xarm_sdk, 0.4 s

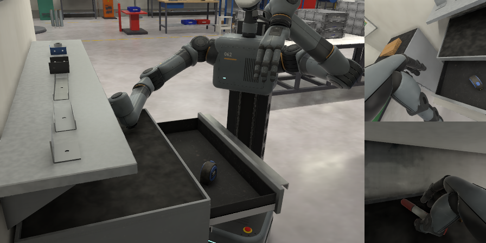R 801 -429 985, 64 -24 -73, 5 -93 36, 37, tips 17 20 123, 26 74 124, 6 74 125, -13 40 67. L 570 186 1235, 0 0 -100, -100 0 0, 96, tips 17 13 122, 29 -106 123, 6 -107 125, -18 -107 121. Camera 1558 365 1489, -83 -38 -40, -42 91 2
right.set_servo_cartesian([801.0, -429.1, 985.0, 153.9, -36.1, 19.1])
right.set_gripper_position(331)
right.move_thumb(17.3, 20.1, 123.4)
right.move_index(26.0, 73.5, 124.5)
right.move_middle(5.6, 74.4, 124.5)
right.move_ring(-13.1, 40.2, 66.5)
left.set_servo_cartesian([570.0, 185.8, 1235.0, 180.0, 0.0, -90.0])
left.set_gripper_position(850)
left.move_thumb(16.8, 12.6, 122.0)
left.move_index(29.1, -106.0, 123.5)
left.move_middle(5.6, -106.9, 124.6)
left.move_ring(-18.0, -107.0, 121.0)

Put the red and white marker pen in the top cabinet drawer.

right.set_servo_cartesian([802.0, -429.7, 980.4, 153.8, -36.1, 19.1])
right.set_gripper_position(215)
right.move_thumb(16.3, 26.8, 123.4)
right.move_index(25.7, 66.7, 124.5)
right.move_middle(5.6, 65.7, 124.6)
right.move_ring(-13.1, 40.2, 65.8)
left.set_servo_cartesian([570.3, 185.7, 1234.9, 180.0, 0.0, -90.0])
